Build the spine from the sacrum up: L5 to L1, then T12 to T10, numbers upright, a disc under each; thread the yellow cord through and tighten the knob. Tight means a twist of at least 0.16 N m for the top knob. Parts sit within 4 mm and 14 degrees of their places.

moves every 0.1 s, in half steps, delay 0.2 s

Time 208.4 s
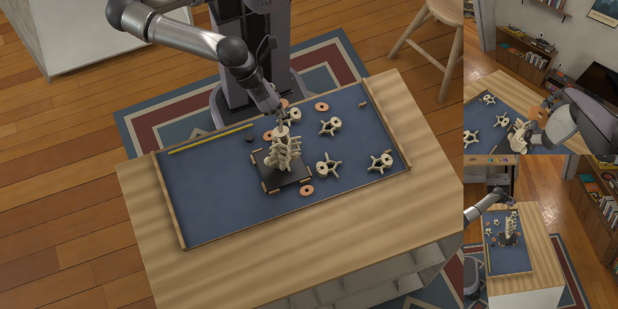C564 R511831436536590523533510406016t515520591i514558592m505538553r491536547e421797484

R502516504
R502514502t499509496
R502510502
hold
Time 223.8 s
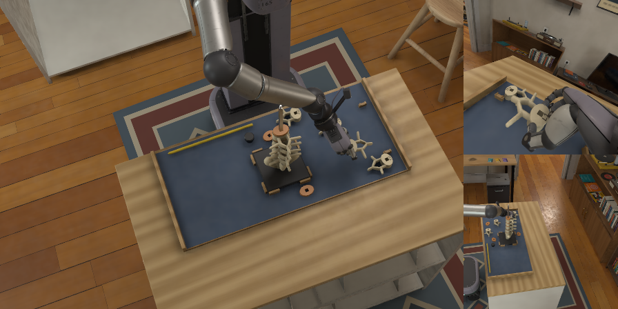C564 R560904442544589510523500403024t516515591i513564592m505538553r492536547e476823459

R455346461500560500500e469396525
R455342459500564500500e473404529
R455342459500566502500t500517494r500501499
R455344459500566502500
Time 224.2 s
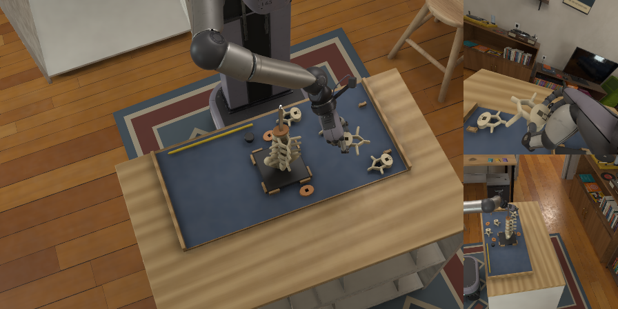C564 R554879435546589496493500400024t516515591i513564592m505538553r492536547e471807461

R451346458500568502500
R449348462500568500500
R447350470500570500500
R438354484500568500500
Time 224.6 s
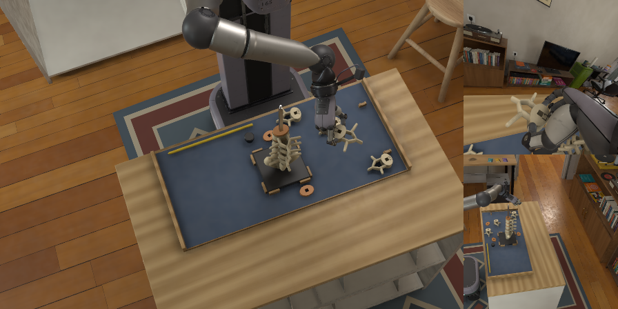C564 R546853427541589480458500409024t516515591i513564592m505538553r492537547e468793466

R426358502500568500500
R407378523500564502500
R388410544500562500500e453460536
R380452562500556502500e441464540
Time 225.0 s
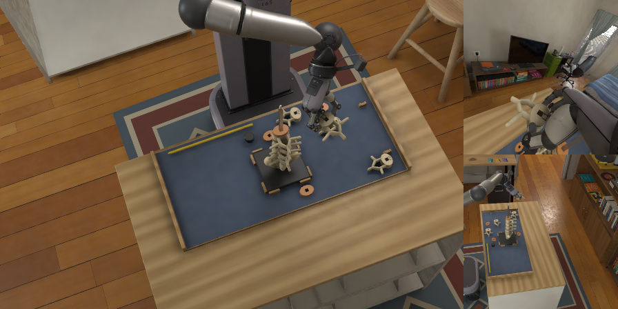C564 R536830424532589467428500431024t516515591i513564592m505538553r492537546e467783472

R384492570500550500500t499517494e439468542
R398522567500542502500e443476536
R416540559502532502500
R441542542502522502500
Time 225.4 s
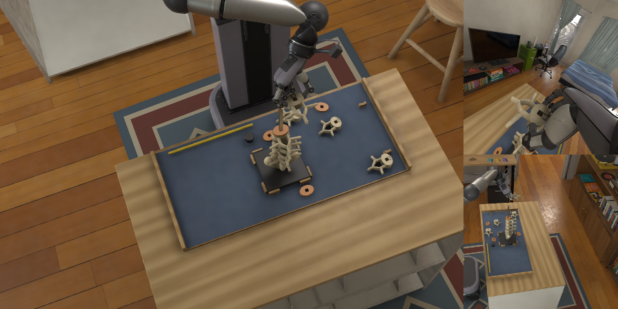C564 R517821433521589459411500455024t515515591i513564592m505538553r492537546e458776479

R467536523502514500500
R488524510500508500500
hold
hold
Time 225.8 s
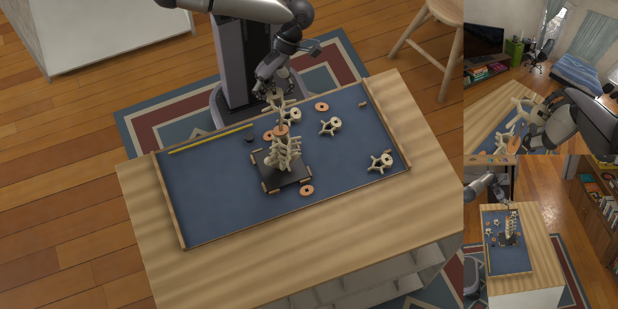C564 R507826439516589457406500466024t515515591i513564592m505538553r492537546e452775482

hold
hold
hold
hold
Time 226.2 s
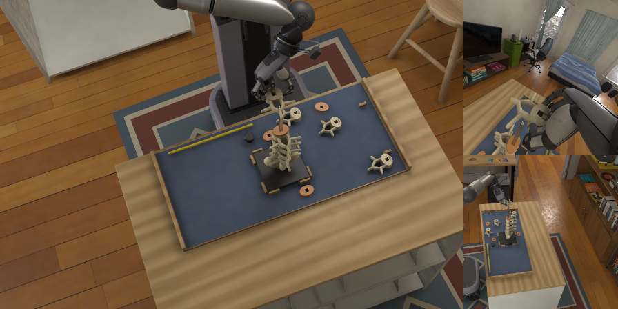C564 R507826439515589457406500467024t515515591i513564592m505538553r492537546e452775481

R506508498
R508508494500498500500
R510510492498496500500t499517494
R510510490
R510510490496496500500
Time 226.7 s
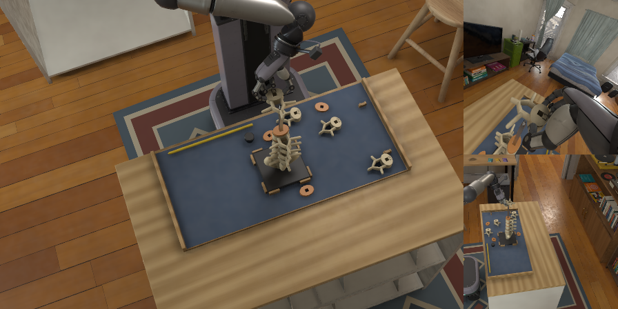C564 R508827438515589457406500467024t515515591i513564592m505538553r492537546e452775481

R512510490
R512510490498496500500
R512510490498496500500
R510510490498496500500
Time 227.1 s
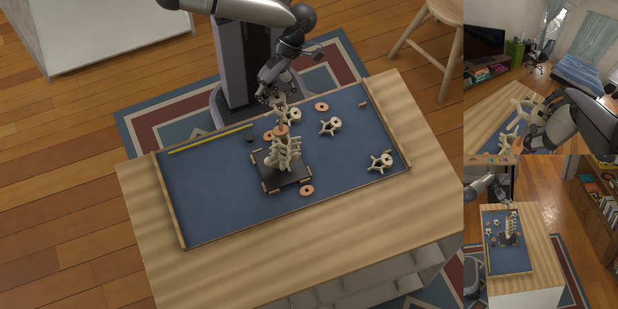C564 R509827436516588456406500465024t513515591i513564592m505538553r492537546e453776481

R508514494
R506518498
R504520500
R502520502
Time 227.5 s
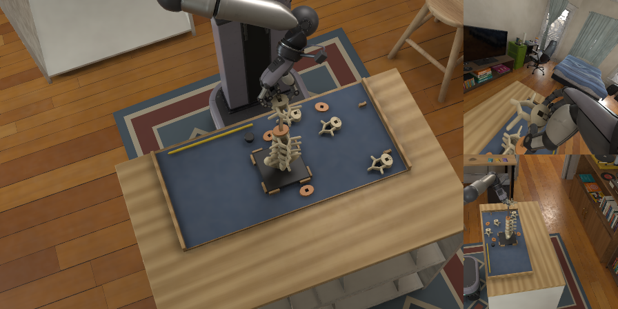C564 R511828435517588456407499463024t513515591i513564592m505538553r492537546e454776480

R502520502
R502518502
hold
hold
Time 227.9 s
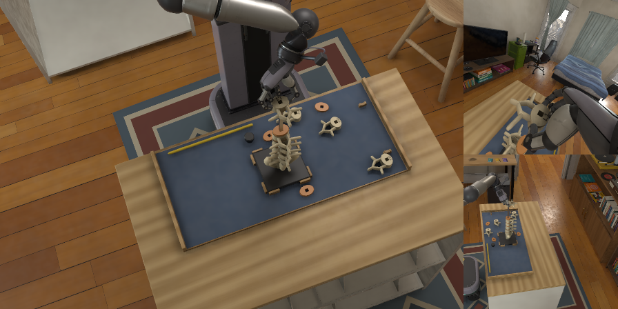C564 R511830435517588456407499463024t513515591i513564592m505538553r492537546e455777479

hold
hold
R502516502
R502526500
R500542500
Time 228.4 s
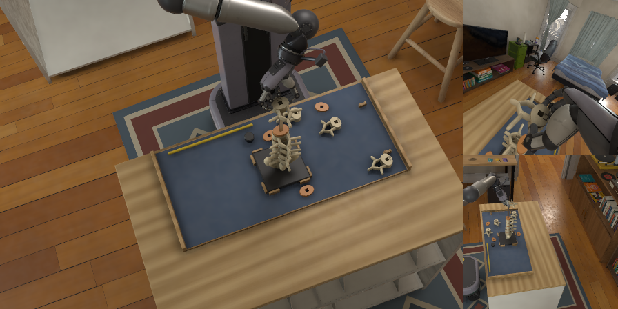C564 R511831435517588456407499463024t513515591i513564592m505538553r492537546e455777479

R500556502
R498576502
R498594502
R498606500
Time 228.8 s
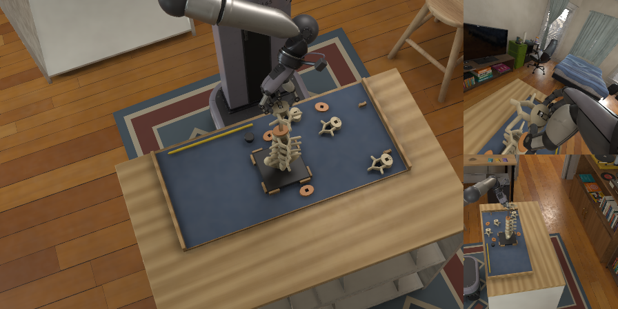C564 R511836435517588456407499463024t513515591i513564592m505538553r492537546e456778478

R498610498
R498596498
R498578498
R498556498
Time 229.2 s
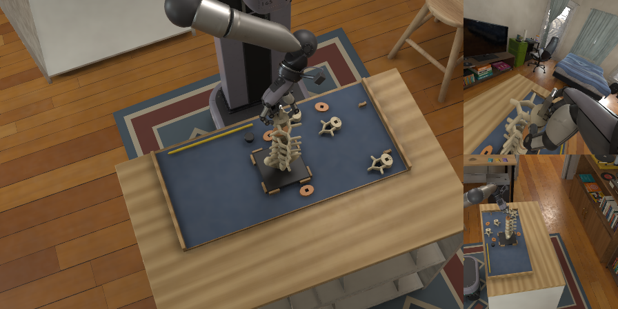C564 R511851435517588456407499463024t513515591i513564592m505538553r492537546e459782474

R498540498
R498526498
R498518498
hold
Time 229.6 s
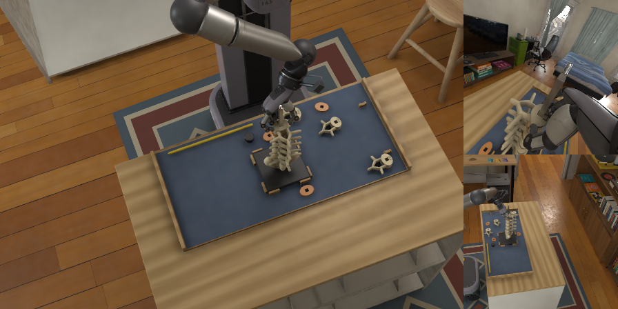C564 R511859435517588456407499463024t513515591i513564592m505538553r492537546e462786471

hold
hold
R500502500
hold
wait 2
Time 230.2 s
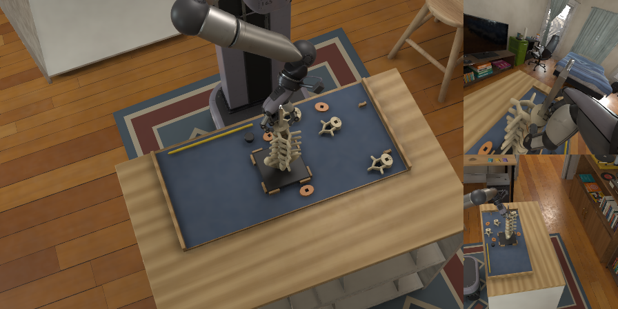C564 R511860435517588456407500463024t514515591i513564592m505538553r492537546e462786470

R500502502
hold
hold
hold
hold
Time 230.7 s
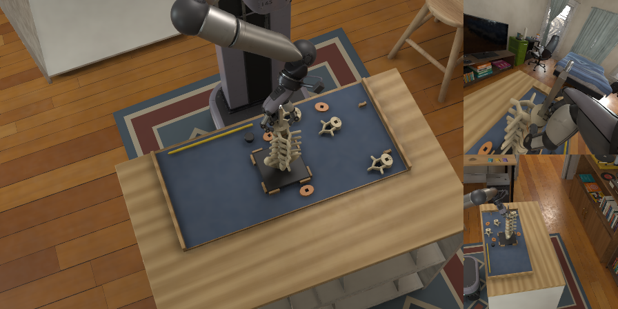C564 R511859435517588456407499463024t513515591i513564592m505538553r492537546e462786471

R498508500t500509497i502490497
R496512500t500501500i500499500
R496514500t500498500i500501500
R496514502t499497500i499503500
Rt499497500i500504500
Rt498494501i499507502m500499502r500499502
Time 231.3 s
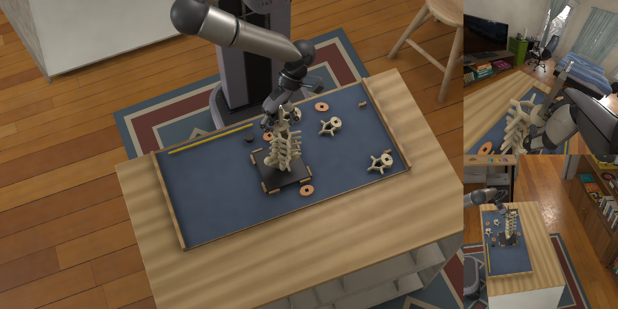C564 R511859435517588456407499463026t514513591i513565592m505538553r492537546e462786470

Rt499494502i500505502m500499506r500498505
Rm500498506r500498506
R500500506t500499500m500499506r500498506
R498490514t500501500m500500504r500499504
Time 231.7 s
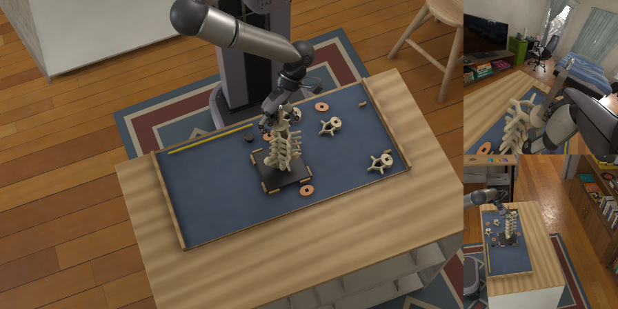C564 R510860435517588456407499463034t512507592i513571594m505537555r492536548e462786470

R497486534502498504500m500501503
R504490560504494508500
R519516583508490514500r500500501
R543552593513486520500
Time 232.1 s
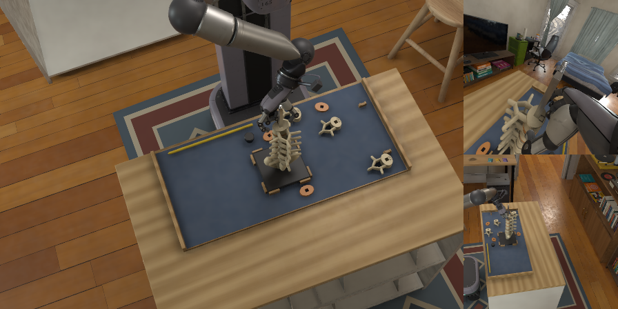C564 R510858436517588456407499463035t512507593i513572594m505536561r492534554e461785471

R561590586519482527500
R578608567521480531500
R591616535523478533500
R604610501521478533500
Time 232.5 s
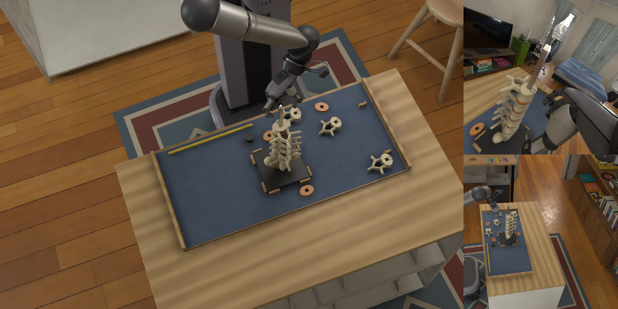C564 R514864450511592462410493456035t512507593i513572594m505537562r492534555e471785471

R609608466517476533500
R610600436509476532500
R587596411505476532500
R554590390499476530500
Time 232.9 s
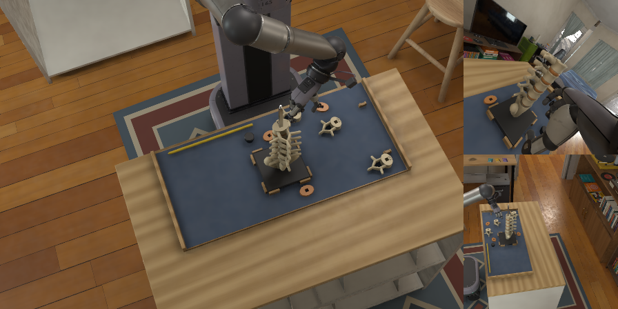C564 R529881452497596473418482445035t512507593i513572594m505537562r492534555e493797469

R512584382497478528500
R476576385497480524500
R457568401497484520500
R453560420498488514500
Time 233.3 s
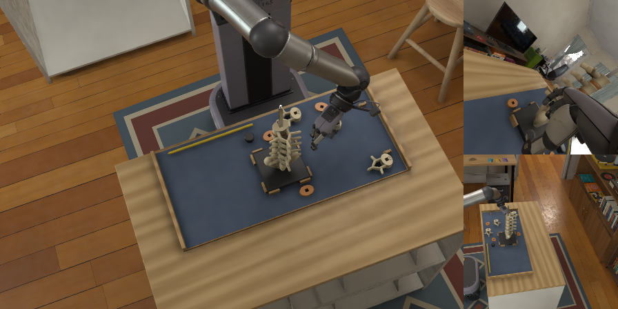C564 R540895437483595474430470435035t512507593i513572594m505537562r492534555e506813470

R460550445500492510500
R473536467500494506500
R486524486
hold
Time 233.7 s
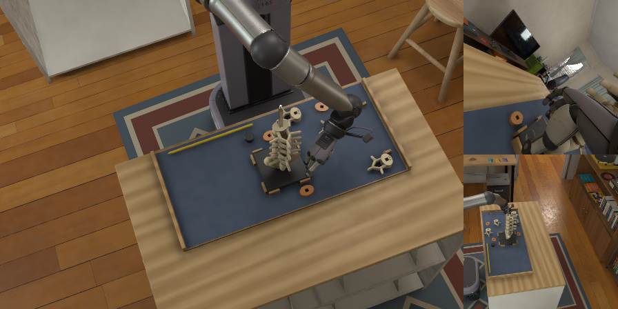C564 R533904423476593473438464430035t512507593i513572594m505537562r492534555e505822469

hold
hold
hold
Rt504502501i500502500m500500501
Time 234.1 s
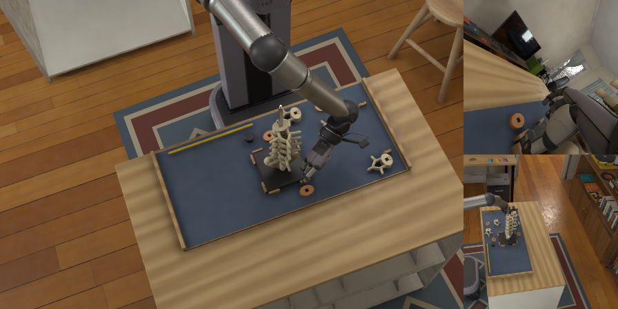C564 R531906421476593472440463429035t512507593i513572594m505537562r492534555e505823468

Rt525515503i500515502m499499513r500499506
Rt542535496i503529501m498524538r499507528
Rt542552483i506538494m498568538r496541545
Rt521560471i508530489m499586513r494579527
Rt495552470i507519487m500567490r495578501
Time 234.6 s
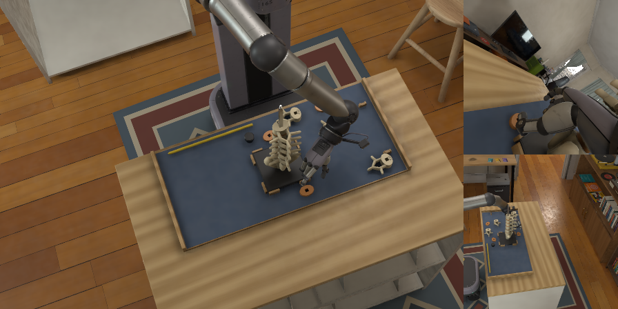C564 R531906421476593472440463429030t545526595i514593596m504544589r491534573e505823468

Ri504509491
Rt489513492i501502499m500507494
Rt495497504i495481515m500484509r500497503
Rt494483511i492453525m500443512r502463515
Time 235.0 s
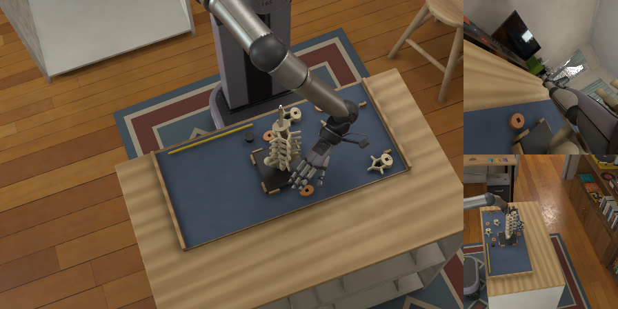C564 R531906421476593472440463430024t552585563i522619583m503623591r486616587e505823468

Rt486471511i493432519m501419485r504427499
Rt476463503i497442507m502434463r505426468
Rt476467495i501460497m502468460r505455455
Rt482478494i502483496
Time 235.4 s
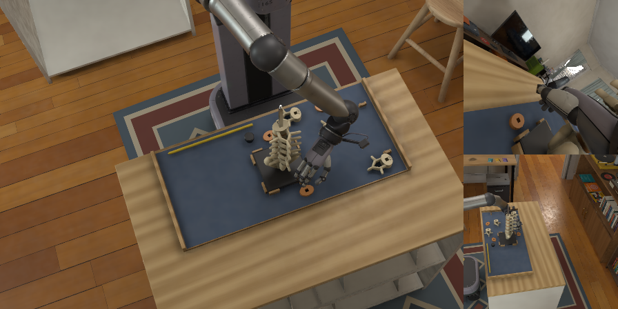C564 R531906421476593472440463430000t540566574i513566608m504553594r488561597e505823468

Rt491489496i501494498
Rt496496499i500501500
R496518496t498498499i500500501
R488536486
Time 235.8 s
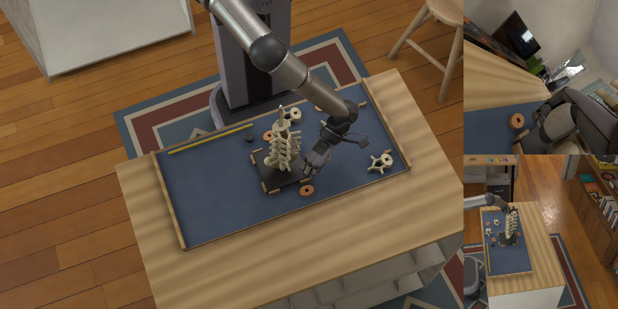C564 R531906421476593472440463429000t519539568i515540604m505537563r492534556e505823468

R483554481498500500500
R481564481
R484562487
R492552496
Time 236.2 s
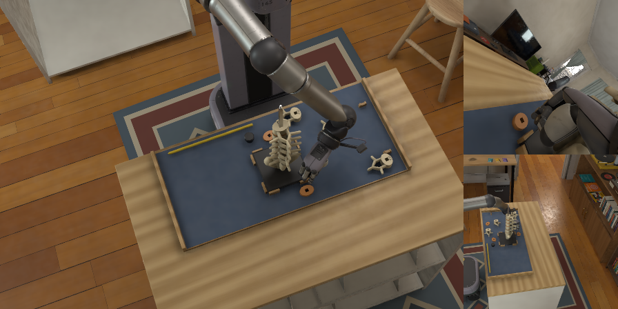C564 R530911419475593472439463430000t518537568i515539604m505537563r492534556e504826468

R498538502
R500526504
hold
R500514502
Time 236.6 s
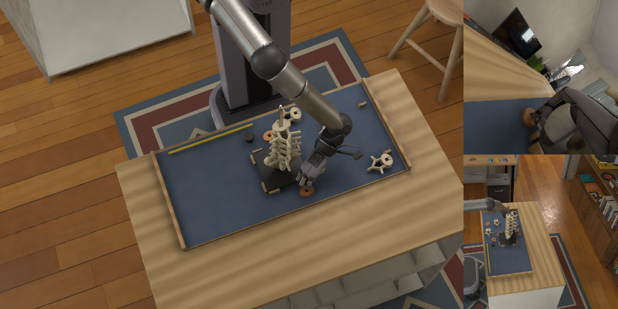C564 R528918418476593471440462430000t518537568i515539604m505537563r492534556e505833469

Ri499502501
hold
hold
R504512504502502500500
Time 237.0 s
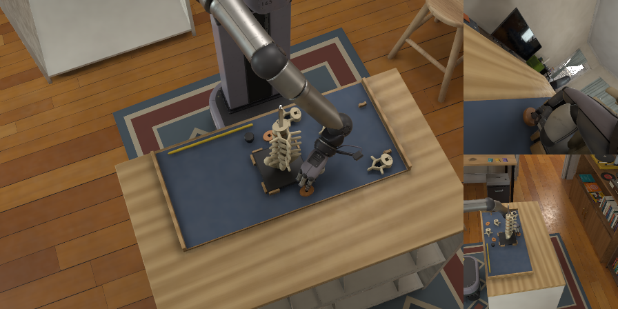C564 R528918418476593471439462430000t518537568i514540605m505537563r492534556e505834469

R510512504504502500500
R520512507506500496500
R530510511506498494500
R545512517508494490500i500496499
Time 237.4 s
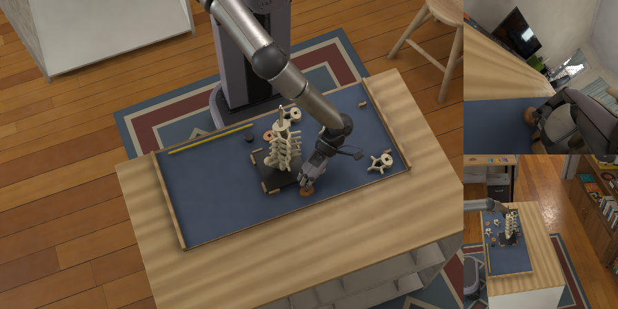C564 R529918418475593472439463430000t518537568i514543605m505537563r492534556e505834469

R557512526508492488500
R563512536511492484500i501493498
R565512546511492482500i501492498
R566510554513490480500i501492497
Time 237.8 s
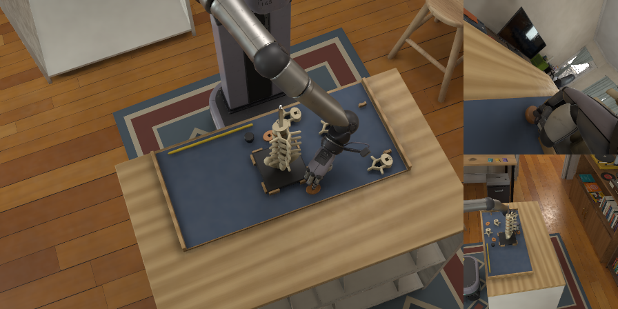C564 R535918420481595475439468427000t518537568i513546606m505537563r492534556e507835470

R568510558513490480500i501493498
R566506560513490482500i501495498
R564506560513492482500i501495498
R562506560513492482500
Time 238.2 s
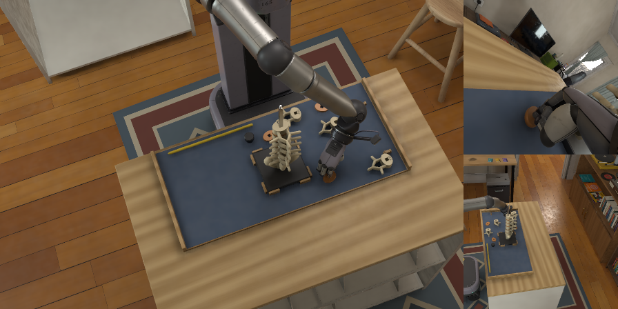C564 R546919428491598480440479422000t518537568i514540605m505537563r492534556e509833471

R562508560513490482500i501496499e502508502
R562508558513490482500i500498499
R560510554511492482500i500499500
R553508546509492484500i499501500
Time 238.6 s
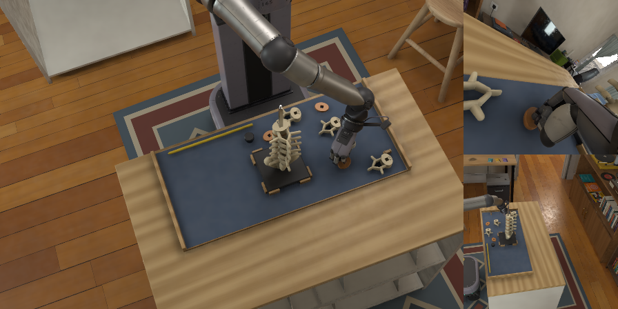C564 R557919438501599487443490419000t518537568i516536603m505537563r492534556e511832473

R543506537506494488500
R525506525504496492500i500501500
Ri500501500
hold
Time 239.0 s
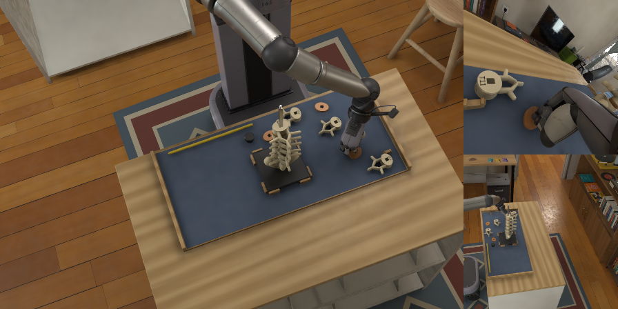C564 R565919445510599492446499416000t517537567i515537603m505537563r492534556e512833474

hold
hold
Ri499502501e494512496
Re480530489
R500508500i499503501e468548487
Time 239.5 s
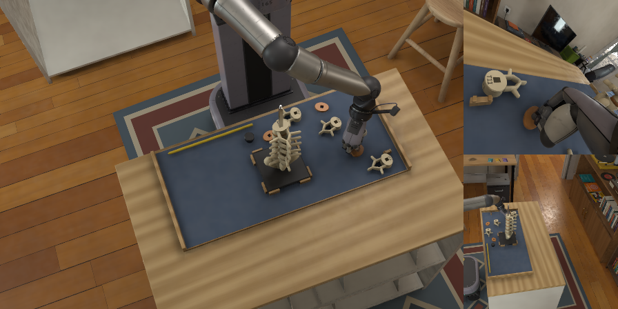C564 R566919446511599493446500416000t517537567i515537603m505537563r492534556e512833474

R500508500i499504501e464562489
Ri499504501e462568493
Ri499504501e464570499
Ri499505501e466570505
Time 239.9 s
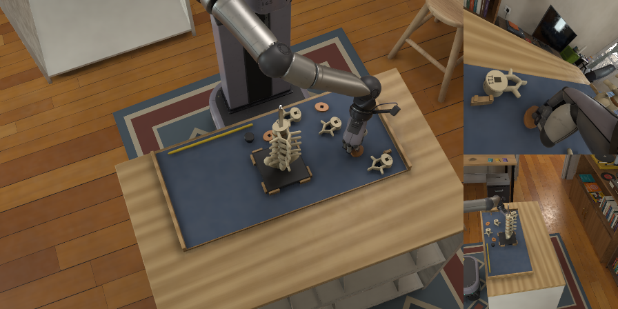C564 R566919446511599493446500416000t518537567i515539604m505537563r492534556e508839472

R498506500492500506500e486556514
R498504502481500515500i499505502
R502502506469500525500
R504500510461500531500i499504501
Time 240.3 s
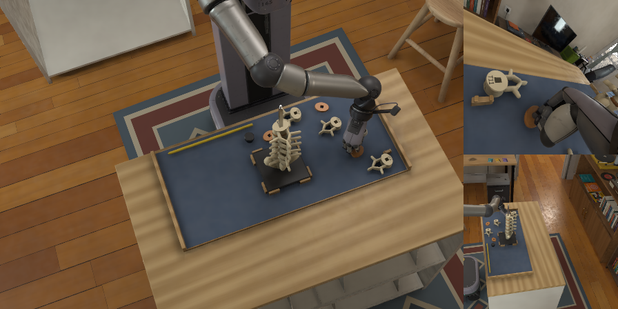C564 R566919446510599493446499416000t518537567i514540604m505537563r492534556e503850473

R506500510457500533500i499503501
R504500508459500531500e554524560
R504502506469500523500
Ri499500500
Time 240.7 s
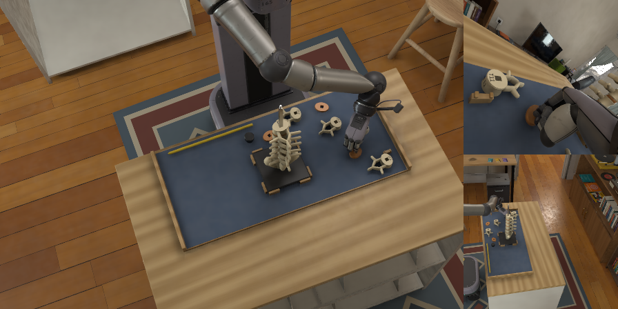C564 R566918446496597475448476418000t518537567i514545606m505537563r492534556e510852479

Ri500498500
Ri500497499
hold
Ri500497499
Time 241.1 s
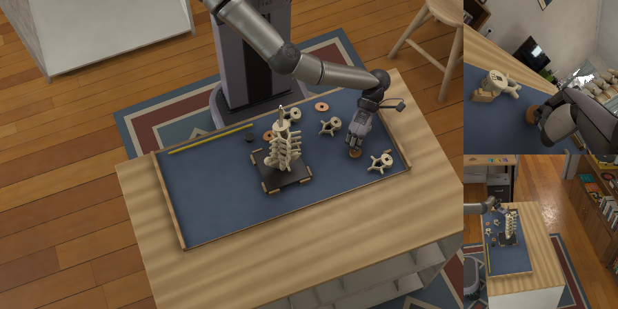C564 R566917447486592462451461422000t518537567i514546606m505537563r492534556e515855485

Ri500497499
Ri500496499
Ri500496499
Ri500496499
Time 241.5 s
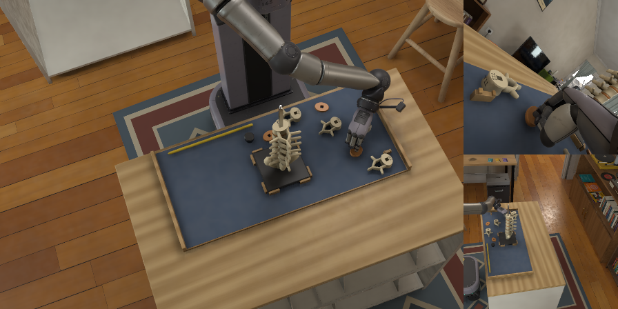C564 R566917447486592462451460422000t518537567i514542605m505537563r492534556e515855485

Ri500498499
hold
hold
Ri500499500
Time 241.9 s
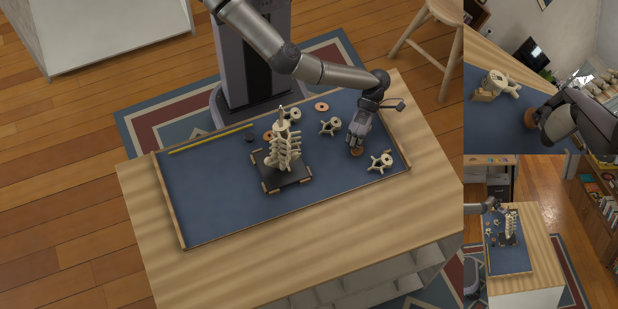C564 R566917447486592462451460422000t518537567i515538604m505537563r492534556e515855485

hold
Ri500499500
Ri499502501
hold
